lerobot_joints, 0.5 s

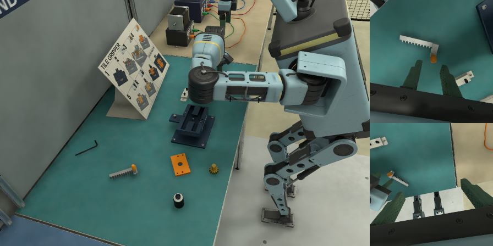R joints 139 36 -81 112 -65 103 -101, 410 -140 256, 0 0 -100, 0 -100 0, 110. L joints 121 22 -89 111 95 -91 43, 417 40 98, 0 0 -100, 73 69 0, 36. Torso joints 401. Base. Camera 176 1073 880, 26 -66 -70, -95 -30 -7
{"right_j1.pos": 139.0, "right_j2.pos": 36.4, "right_j3.pos": -81.2, "right_j4.pos": 111.6, "right_j5.pos": -65.1, "right_j6.pos": 103.0, "right_j7.pos": -100.6, "right_grip.pos": 100, "left_j1.pos": 121.5, "left_j2.pos": 21.6, "left_j3.pos": -88.8, "left_j4.pos": 111.0, "left_j5.pos": 94.9, "left_j6.pos": -91.4, "left_j7.pos": 42.7, "left_grip.pos": 33, "t1.pos": 401.1, "forward.pos": 0.0, "left.pos": 0.0, "turn_left.pos": 0.0}

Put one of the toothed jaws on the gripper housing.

{"right_j1.pos": 138.9, "right_j2.pos": 36.4, "right_j3.pos": -81.3, "right_j4.pos": 111.6, "right_j5.pos": -65.2, "right_j6.pos": 102.9, "right_j7.pos": -100.6, "right_grip.pos": 100, "left_j1.pos": 120.1, "left_j2.pos": 21.8, "left_j3.pos": -89.8, "left_j4.pos": 111.4, "left_j5.pos": 92.9, "left_j6.pos": -90.3, "left_j7.pos": 42.6, "left_grip.pos": 33, "t1.pos": 401.2, "forward.pos": 0.0, "left.pos": 0.0, "turn_left.pos": 0.0}
